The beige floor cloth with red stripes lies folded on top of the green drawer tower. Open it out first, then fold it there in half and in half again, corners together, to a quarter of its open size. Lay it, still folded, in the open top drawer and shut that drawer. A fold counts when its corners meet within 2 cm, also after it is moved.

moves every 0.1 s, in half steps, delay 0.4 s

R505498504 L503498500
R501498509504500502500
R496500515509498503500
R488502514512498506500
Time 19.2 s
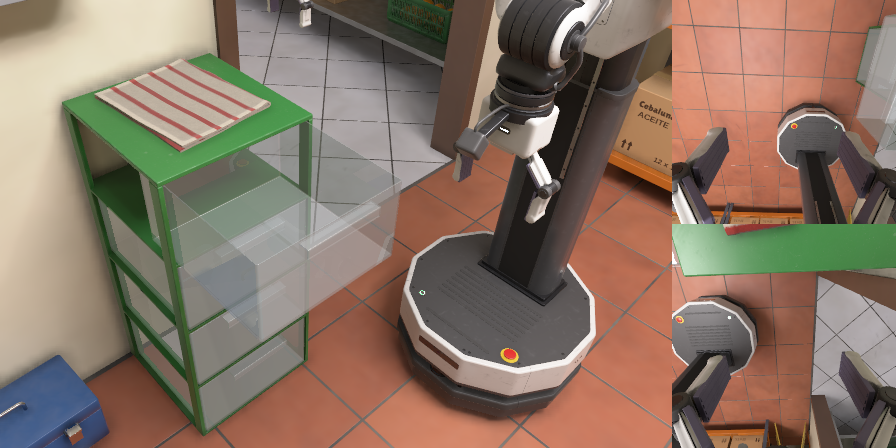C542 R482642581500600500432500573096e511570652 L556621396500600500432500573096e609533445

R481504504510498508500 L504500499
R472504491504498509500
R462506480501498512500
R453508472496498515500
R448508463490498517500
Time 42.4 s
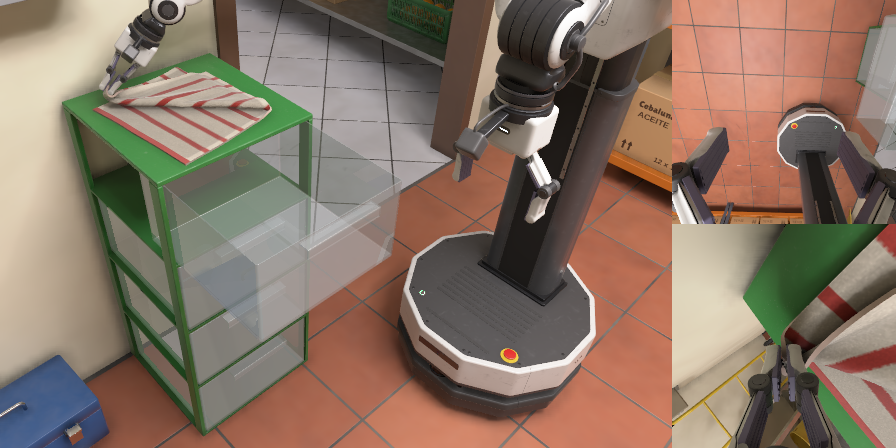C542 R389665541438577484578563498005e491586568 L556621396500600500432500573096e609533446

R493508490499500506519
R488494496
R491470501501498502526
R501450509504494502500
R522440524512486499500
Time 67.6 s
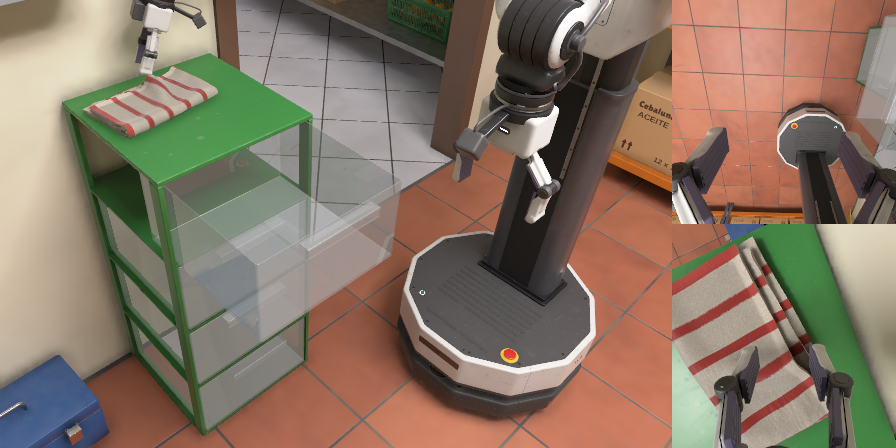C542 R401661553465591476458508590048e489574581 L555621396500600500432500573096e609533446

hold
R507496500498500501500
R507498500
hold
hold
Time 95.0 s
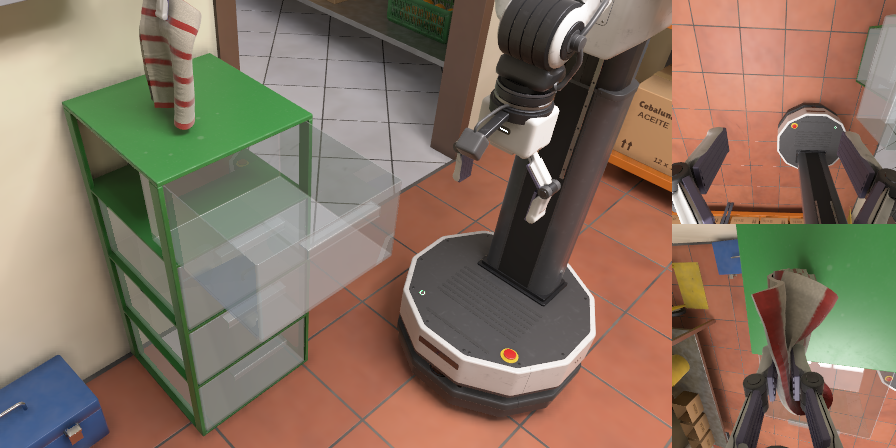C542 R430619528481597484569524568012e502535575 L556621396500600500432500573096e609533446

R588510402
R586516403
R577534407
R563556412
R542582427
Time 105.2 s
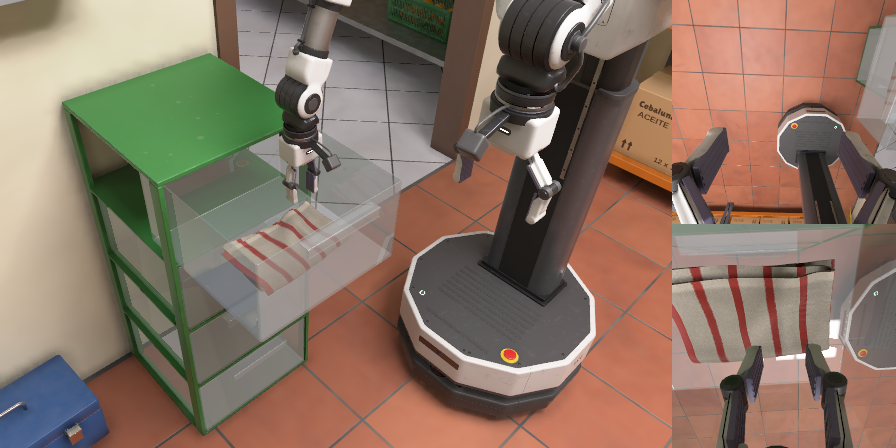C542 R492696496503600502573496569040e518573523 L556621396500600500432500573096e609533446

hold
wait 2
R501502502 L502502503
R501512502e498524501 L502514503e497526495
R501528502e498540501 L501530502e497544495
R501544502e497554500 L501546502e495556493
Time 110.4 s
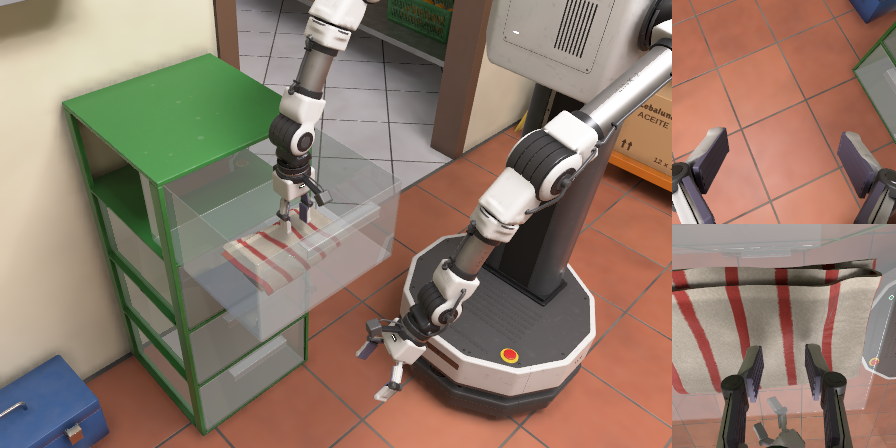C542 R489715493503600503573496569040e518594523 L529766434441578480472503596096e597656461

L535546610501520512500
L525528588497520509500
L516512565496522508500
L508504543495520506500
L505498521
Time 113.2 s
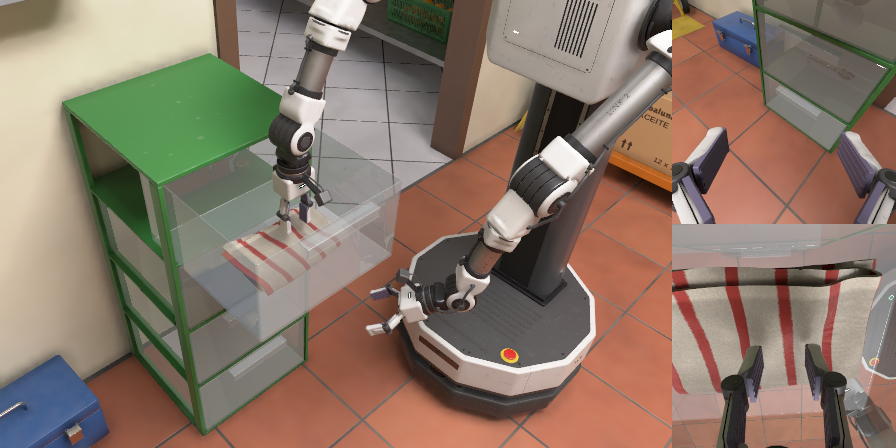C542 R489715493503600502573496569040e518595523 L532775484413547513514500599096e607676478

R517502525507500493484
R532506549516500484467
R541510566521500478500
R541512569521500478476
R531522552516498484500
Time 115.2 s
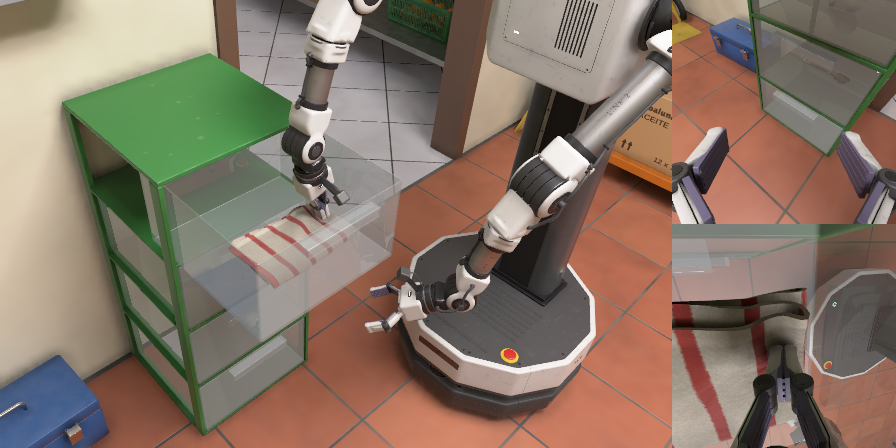C542 R504726514520596519569473566000e515600525 L532774484412545514515499599096e607676477

R499476498501500502500
R492452489499500506500
R472450463492500513500
R452466441484500519500
R435486424477500523500
R426496415474500526500
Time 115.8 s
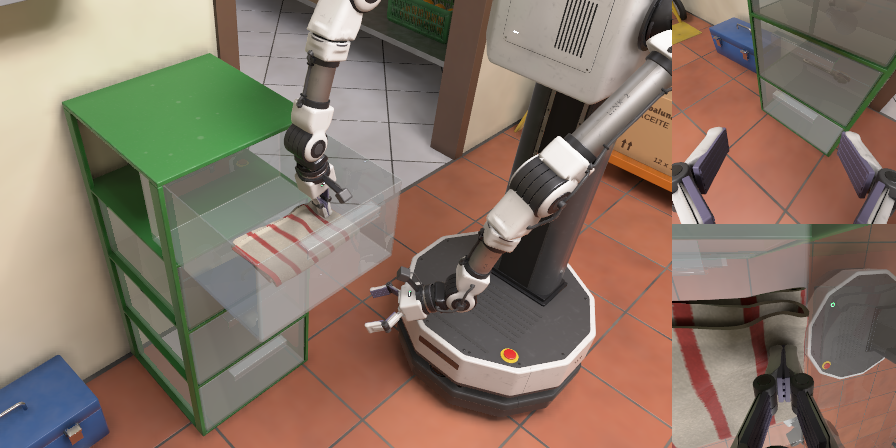C542 R504723514519596519570473566000e516595525 L532775484412546514515499599096e607676477

R425502413472500527500
R430504417472500527500
R449516438478500520500
R469530463485500513500
R487540485491500509500
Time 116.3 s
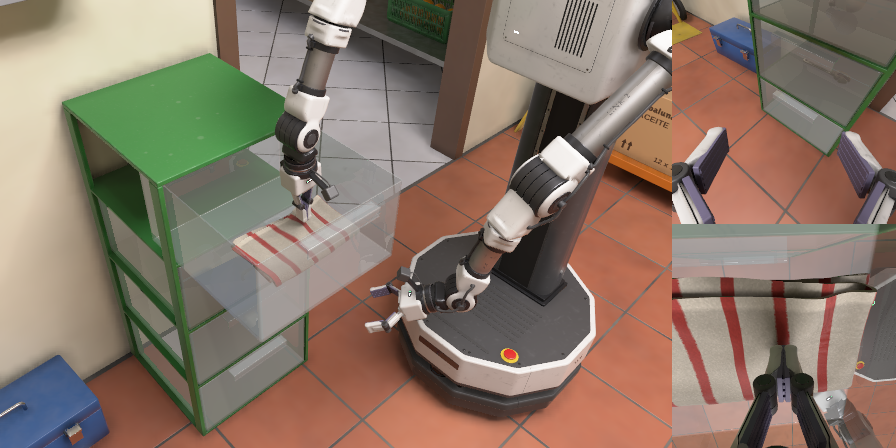C542 R491717499503600505572494569000e517594524 L532774484412546514515499599096e607676477

R494538495493500505500
R490524490495500503500
R478508479
R471500472497500502500
R471502472497500502500
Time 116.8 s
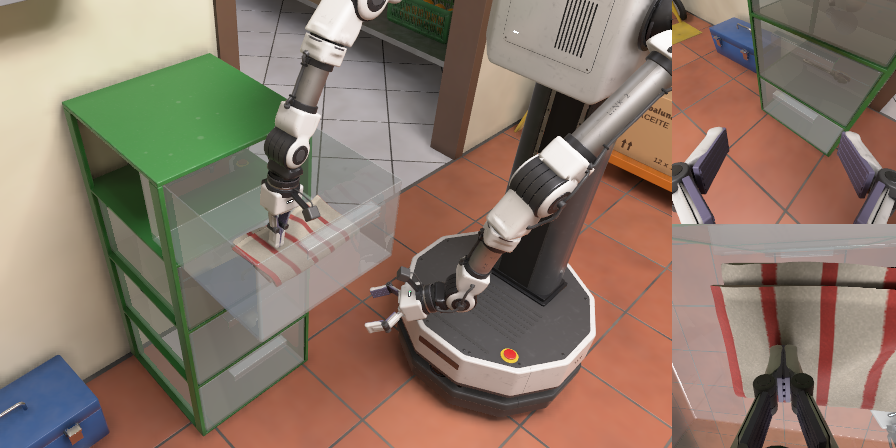C542 R479723485489599489572515568000e517604523 L532774484412546514515499599096e607675477

R469500470
R471502472498500504500
R471500472
R471502472497500502500
R471502472497500502500
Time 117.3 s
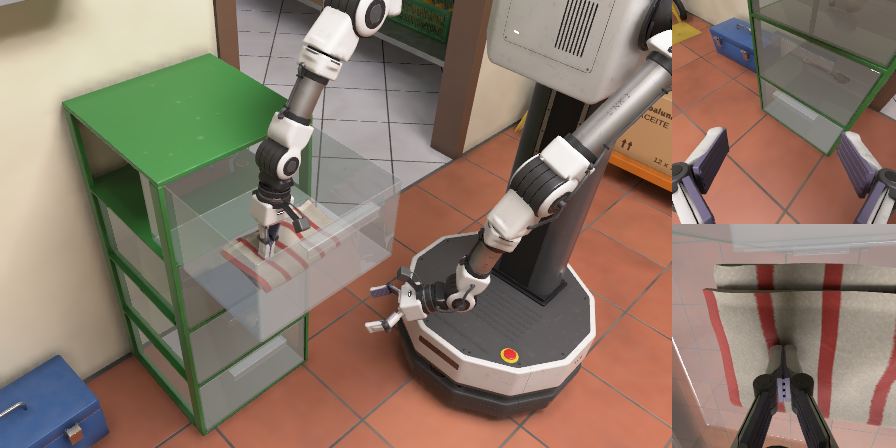C542 R474726480487598486571519568000e516612524 L532774484412546514515499599096e607676477

R473498475497500502510
R486478488497500502508
R503458500498500501519
R523448518500500503500
R540452533498500504528
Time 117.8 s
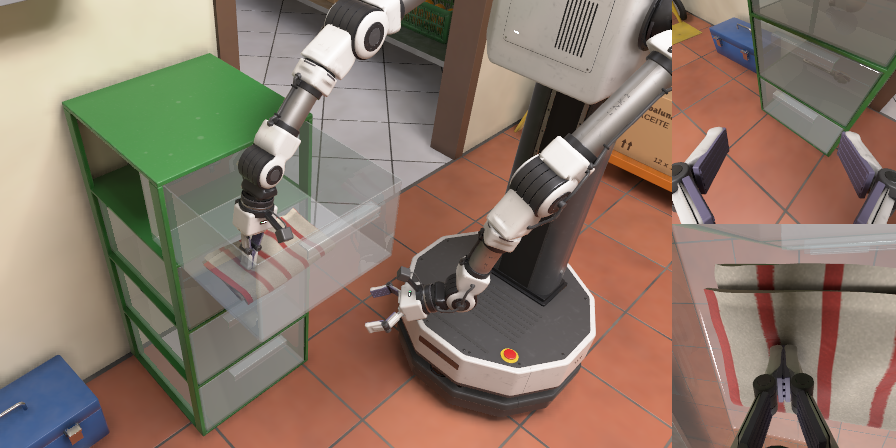C542 R465726471485598485571521567000e517626525 L532774484412546514515499599096e607675477

R559466549496500505500
R568482560496500505517
R572490565496500505500
R571492563495500506518
R570492561496500505500
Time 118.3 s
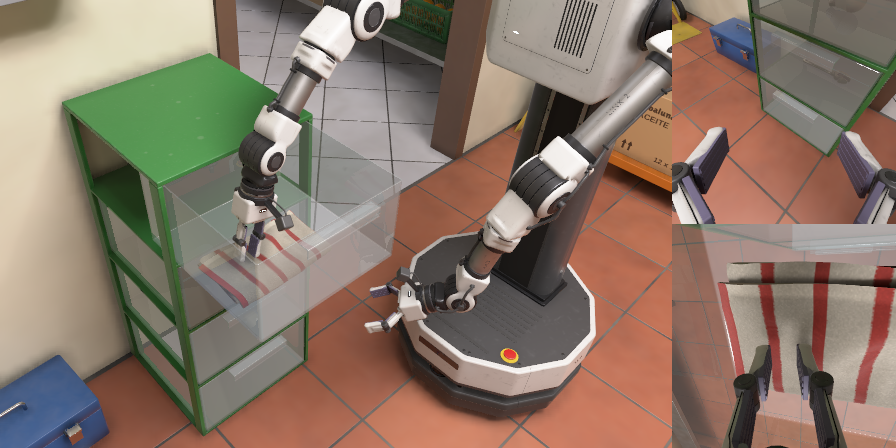C542 R468716475483597482570525567034e516603523 L532774484412545514515499599096e607676477

R566492556496500505510
R554494546
R537496533498500501500
R520498518498500501500
hold
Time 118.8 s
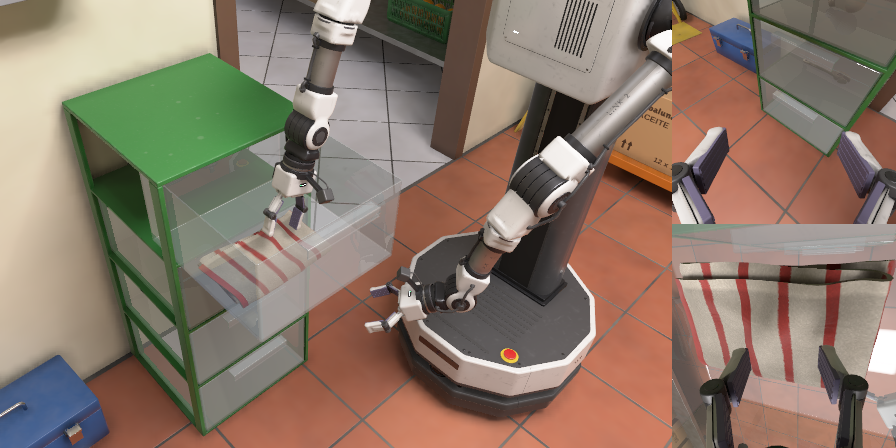C542 R484714489477595478569531565063e519590523 L532774484412545514516499599096e607676477

R503500500
hold
hold
hold
hold
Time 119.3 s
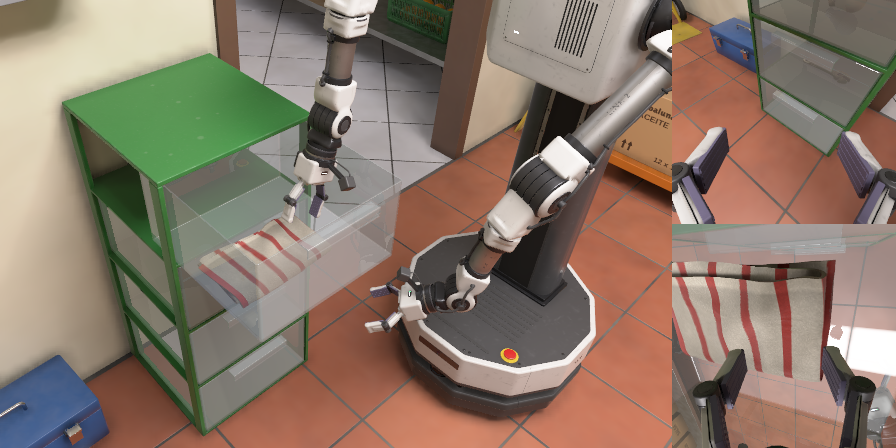C542 R492713496475594476568534565070e521586523 L532774484412545514515499599096e607676477

R502498499
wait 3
R505518504
R509536509
R508548511
R508548511
R509542509
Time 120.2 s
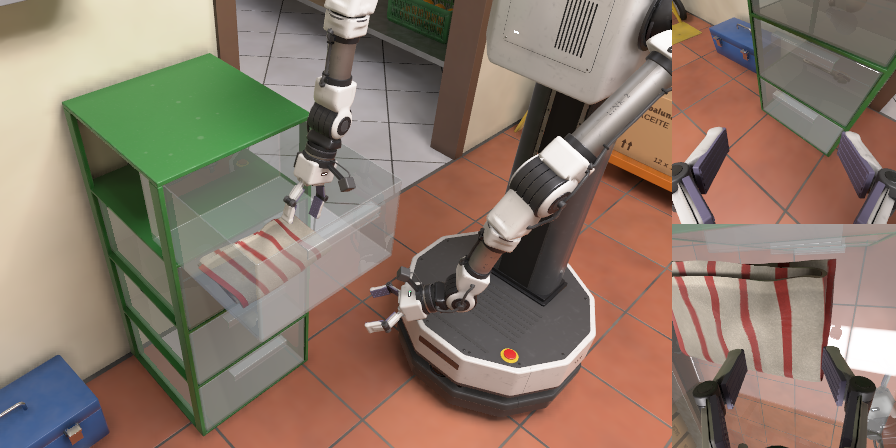C542 R493715496476594476568534565070e521587522 L532774484412545514515499599096e607675477

R505530504500500500486
R499516498
R494504495500500500475
R486502488
R490500490498500501490
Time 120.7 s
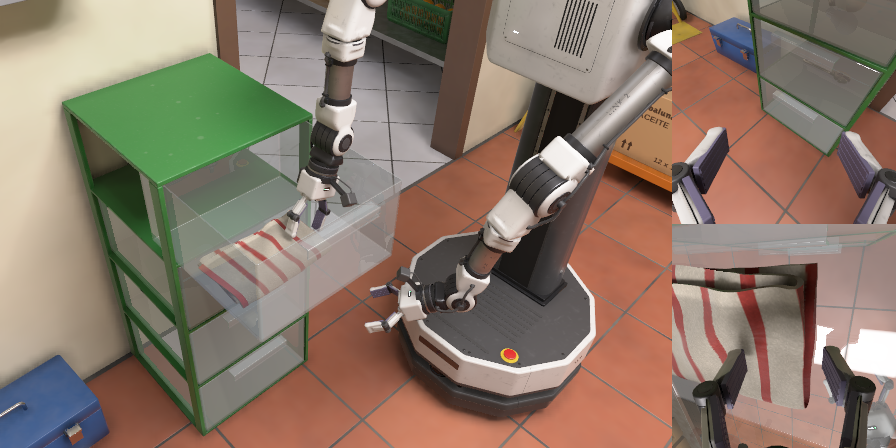C542 R494726498476594476568534565068e519598522 L532774484412546514515499599096e607675477

R490502490498500501490
R489504488498500501490
R490500490498500501490
R491502491500500500490
R497500495
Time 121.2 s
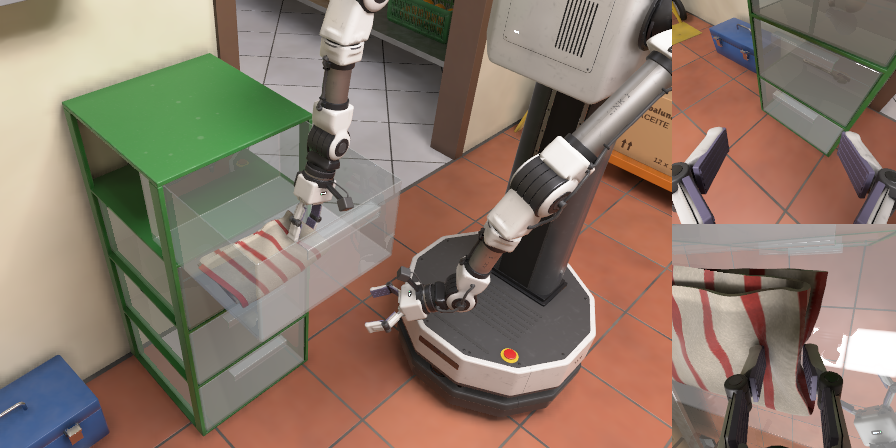C542 R492727496476594476568534565034e518598522 L532774484412545514515499599096e607676477

hold
hold
R500500500500500500491
R500502500500500500491
R503502500500500500492
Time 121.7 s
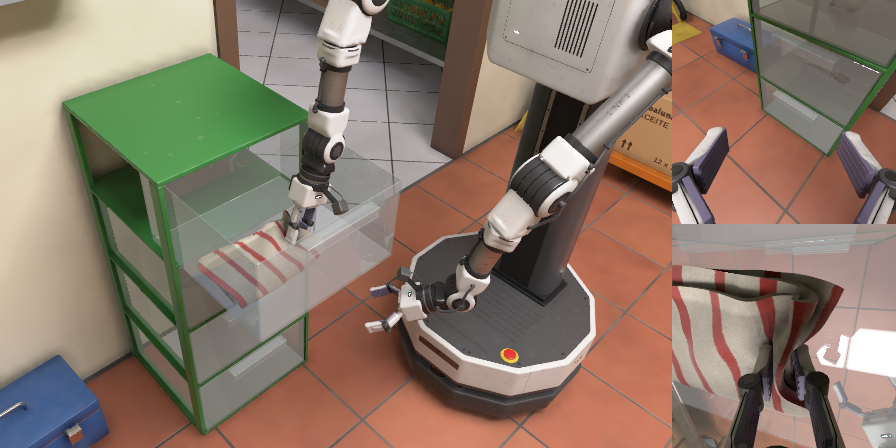C542 R490727494476594476568534565019e518600522 L532774484412545514515499599096e607676477

R503498500500500500492
R503492500500500500493
R499472498
R497456495501500502500
R498462497
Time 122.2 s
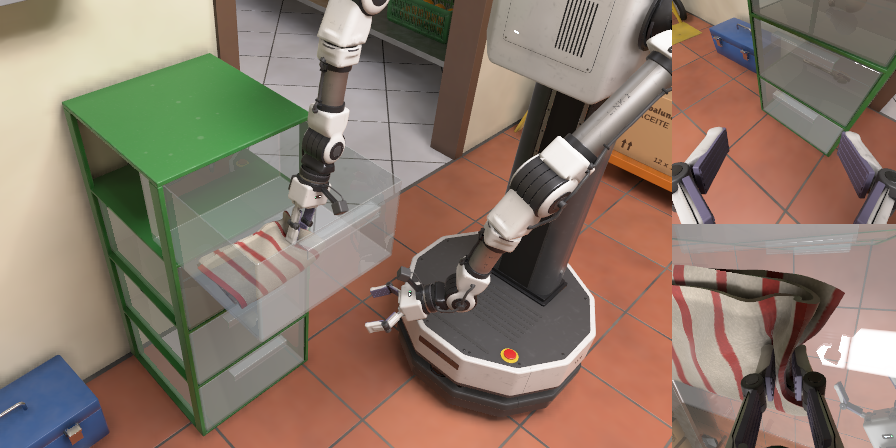C542 R490727494476594476568534565014e518600522 L532774484412545514515499599096e607676477

hold
hold
hold
hold
R503496500
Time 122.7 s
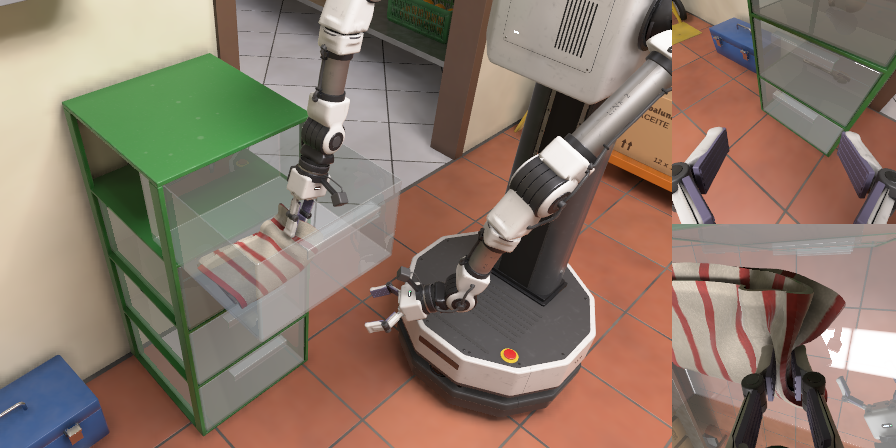C542 R489720493475594476568534565014e519594522 L532774484412545514515499599096e607676477

hold
hold
hold
hold
R498474497
R493446493
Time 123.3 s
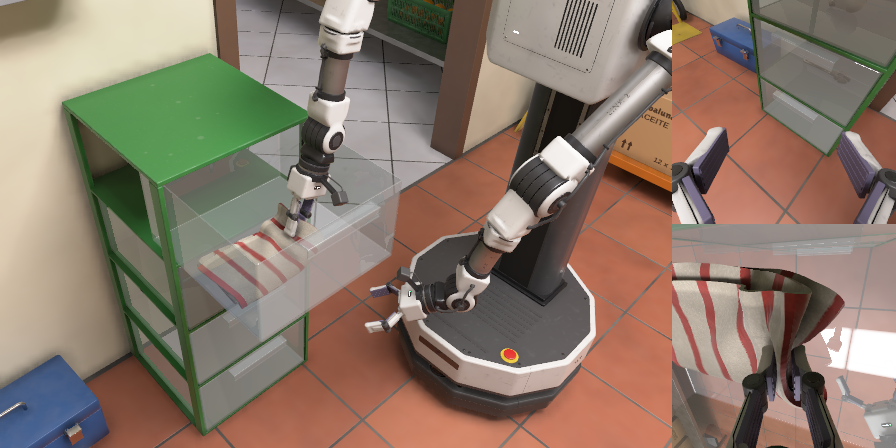C542 R489720493475594476568534565013e519593522 L532774484412546514515499599096e607675477

R489426488502502499500
R488422486
R484420484502502499500
R480422482502502499500
R476424476503502498500
R473428472
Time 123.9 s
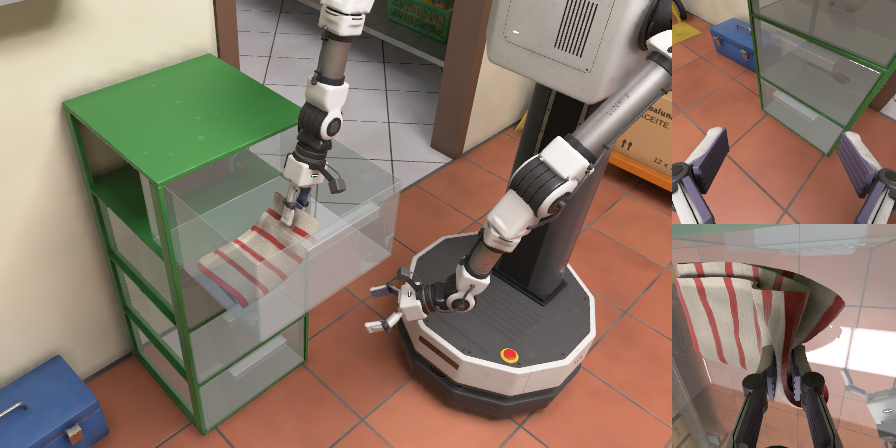C542 R487707491475594477568534565013e521582523 L532774484412545514515499599096e607676477

R469430470502500499500
R468434468502500499500
R464438466
R463444465502502499500
R462450463
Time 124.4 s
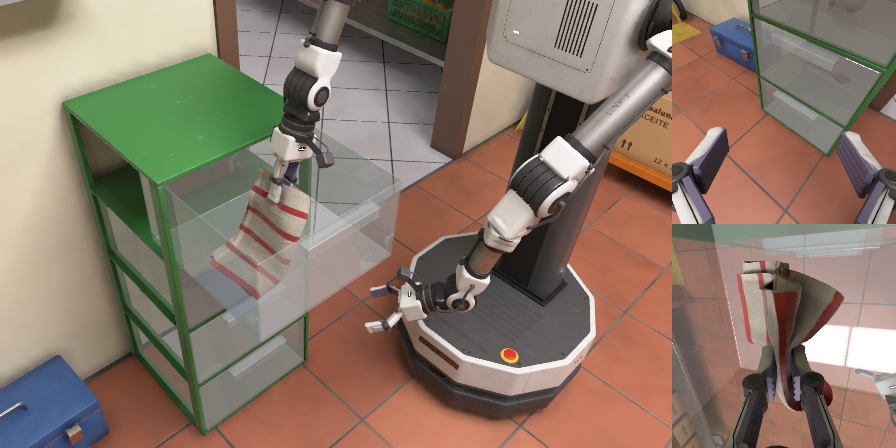C542 R480689485477595479569531565013e524571526 L532774484412545514515499599096e607676477

R462456463502500499500
R461462461500500497500
R461466461
R463472465
R468476468500500500500
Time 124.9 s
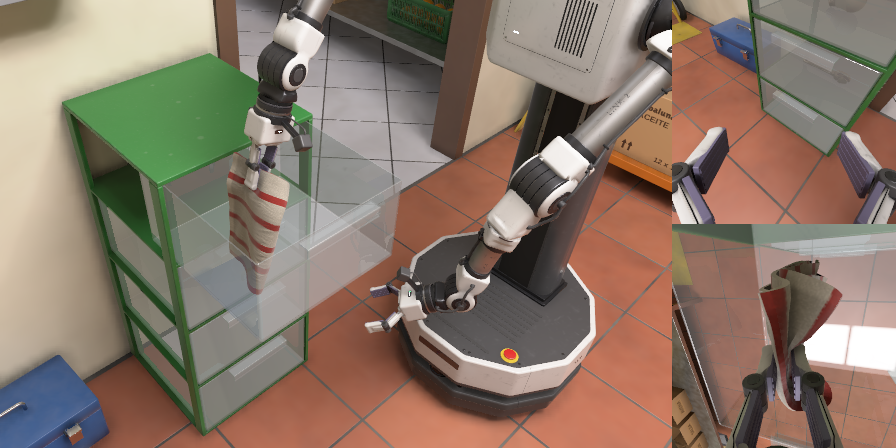C542 R471676477478596481570529565013e524569527 L532774484412546514515499599096e607675477

R482486481
hold
hold
hold
R503496500
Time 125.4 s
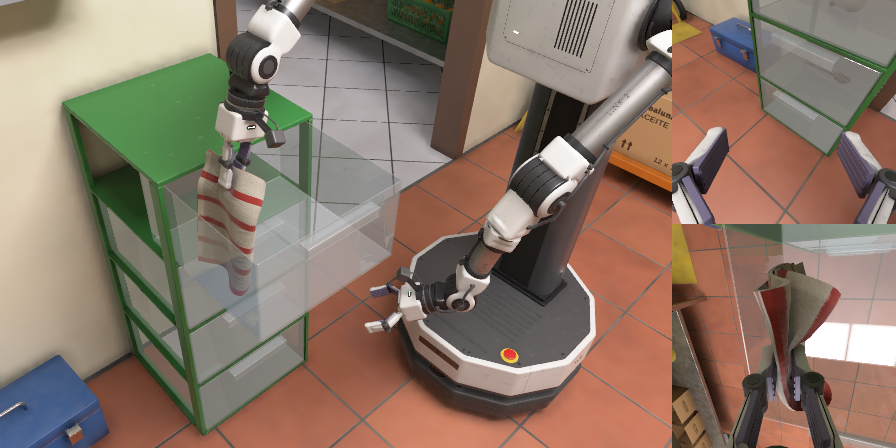C542 R461669467480596482570527566012e521577526 L532775484412546514515499599096e607675477

hold
hold
hold
hold
hold
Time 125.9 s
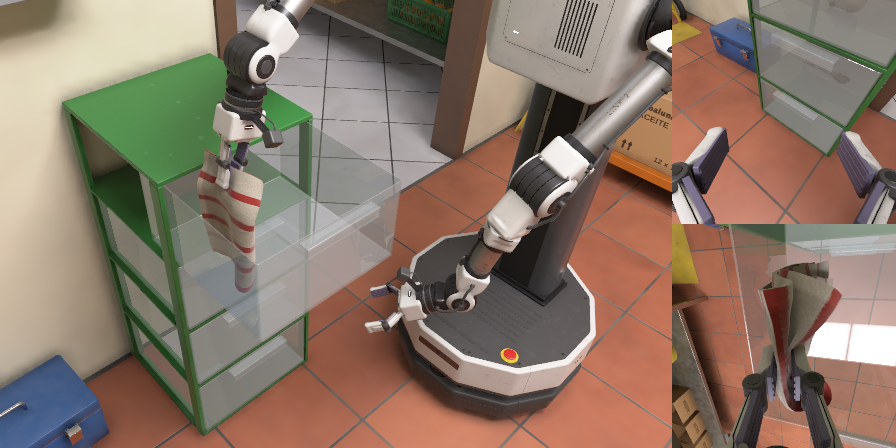C542 R461669467479596482570528566012e521577526 L532774484412546514515499599096e607675477

hold
hold
hold
hold
hold
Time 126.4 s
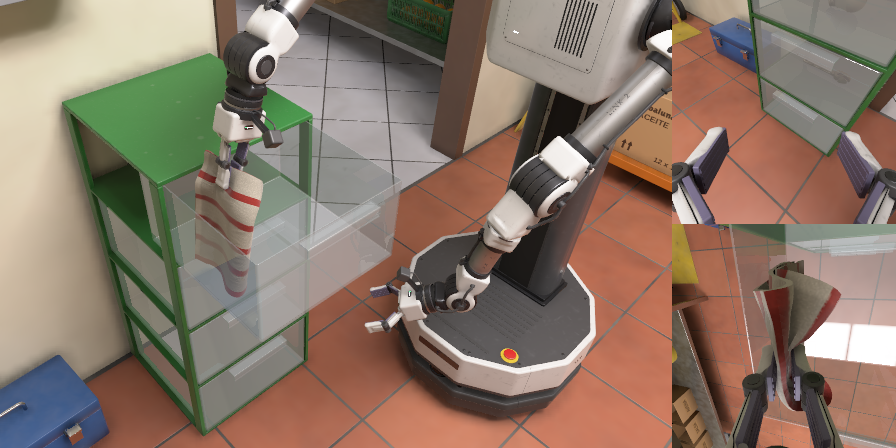C542 R461669467479596482570528566012e521577526 L532774484412546514515499599096e607675477

hold
hold
hold
hold
hold
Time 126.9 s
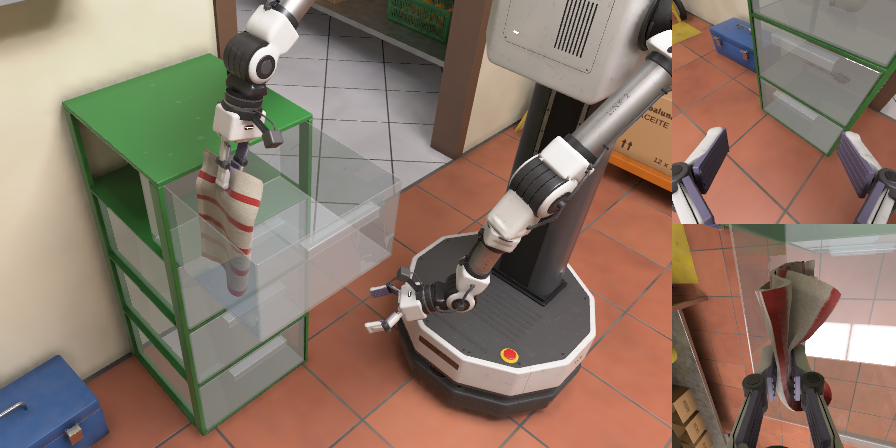C542 R461669467479596482570528566012e521577526 L532774484412546514515499599096e607675477

hold
hold
hold
hold
hold
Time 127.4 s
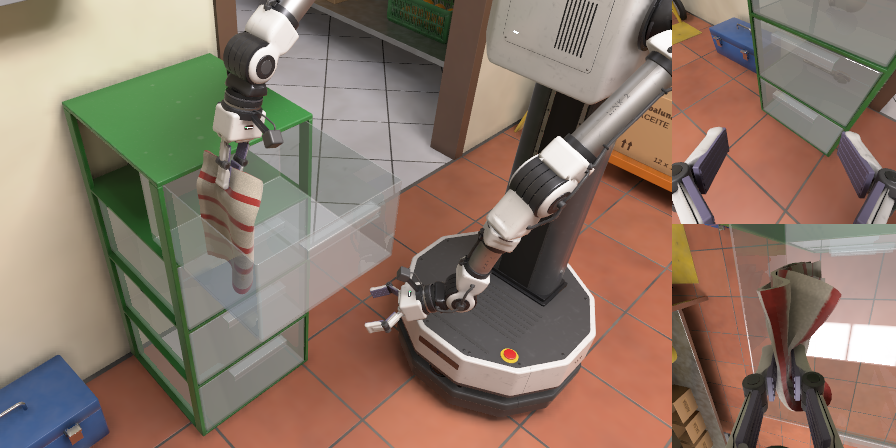C542 R461669467479596482570528566012e521577526 L532774484412546514515499599096e607675477

hold
hold
hold
hold
hold
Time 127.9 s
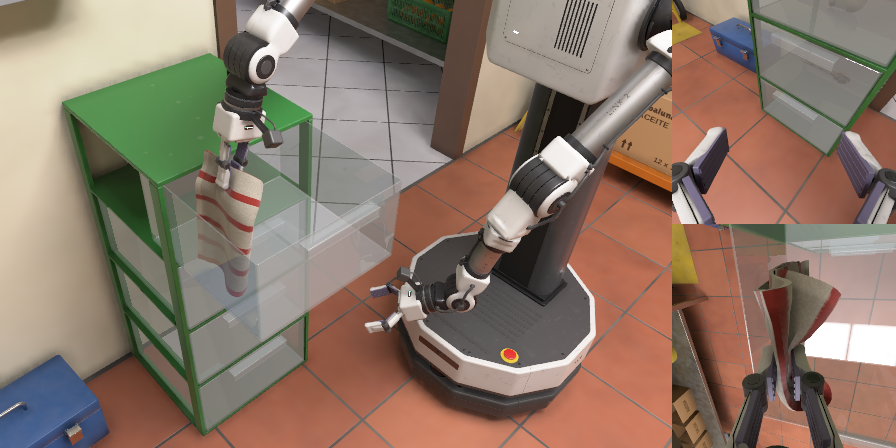C542 R461669467479596482570528566012e521577526 L532774484412546514515499599096e607675477

hold
hold
hold
hold
hold
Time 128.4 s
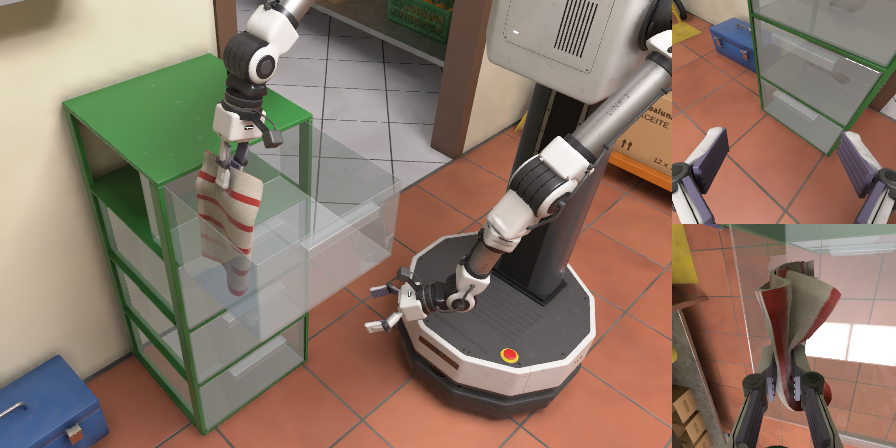C542 R461669467479596482570528566012e521577526 L532774484412546514515499599096e607675477

hold
hold
hold
hold
hold
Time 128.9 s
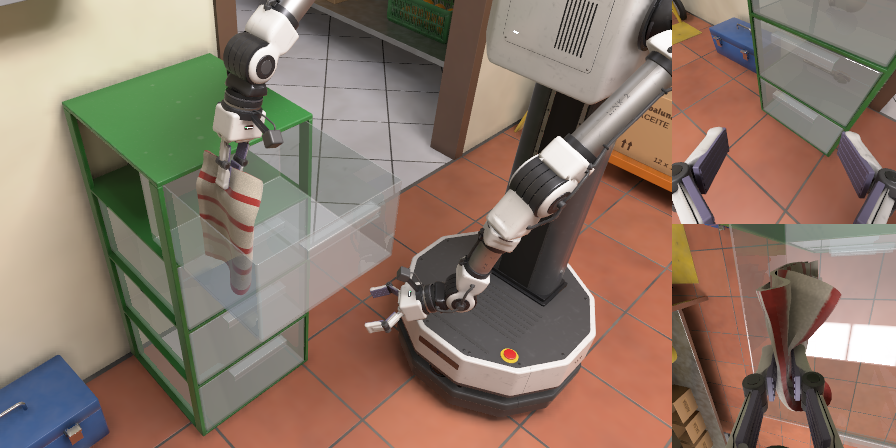C542 R461669467479596482570528566012e521577526 L532774484412546514515499599096e607675477

hold
hold
hold
hold
R503500500
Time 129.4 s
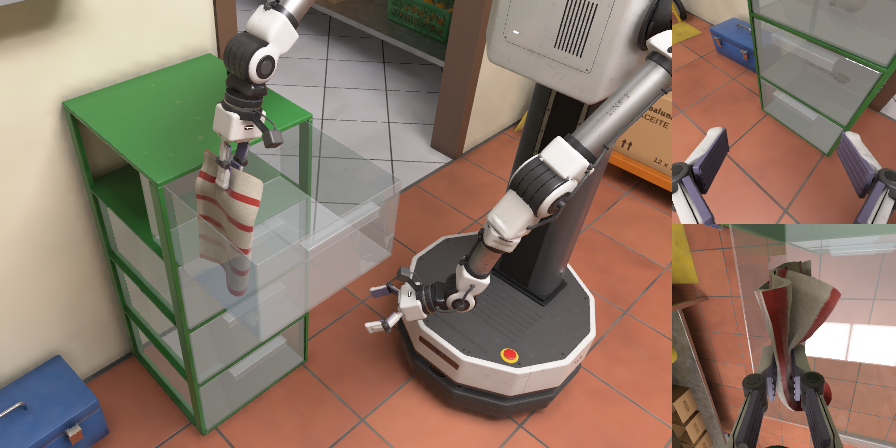C542 R461669467479596482570528566012e521577526 L532774484412546514515499599096e607675477

R504518502
R507536503
R515544511
R525542522
R536530531498500501500
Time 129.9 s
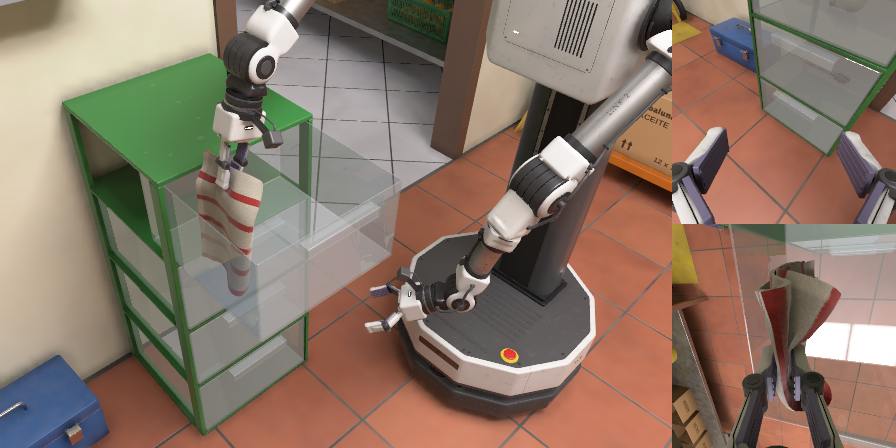C542 R461669467479596482570528566012e521577526 L532774484412546514515499599096e607675477

R545524540
R548524545501500502500
R548528545
R547532543
R548536545503500498500
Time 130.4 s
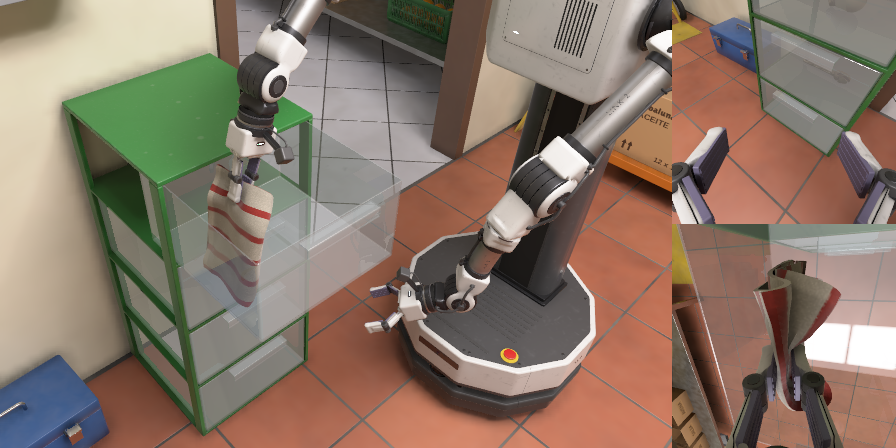C542 R467680473479596481570529566012e521576526 L532774484412545514515499599096e607675477

R547538543
R547542543504502495500
R546544541507502493500
R545544540509500491500
R543546541509500491500
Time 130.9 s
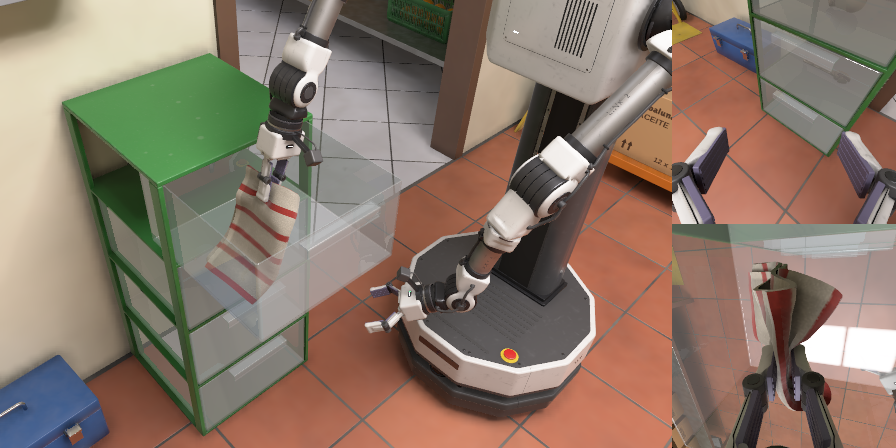C542 R478689483478596482569528566012e523572526 L532774484412545514515499599096e607676477

R541546537509500491500
R540548536510500490500
R538548534510500490500
R535548532510502490500
R532548529510502490500
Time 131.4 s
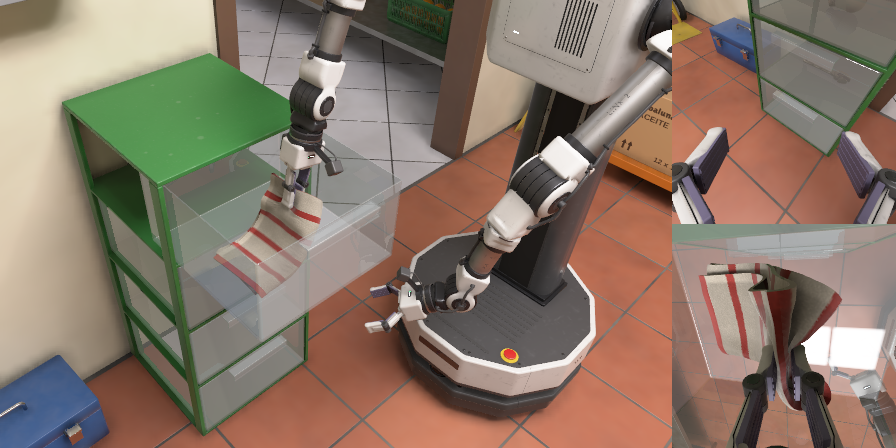C542 R490702494485598488571519568012e523577524 L532774484412546514515499599096e607676477

R528546527509500489500
R526544523508500490500
R522542521507500493500
R519536516507500493500
R511522509
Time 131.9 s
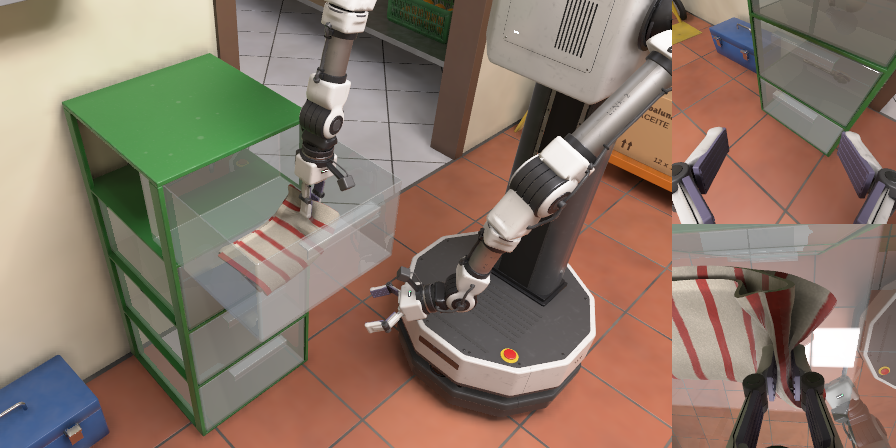C542 R498715502493600497573507569012e521586522 L532774484412546514515499599096e607675477

hold
hold
hold
hold
R506498505500500500510
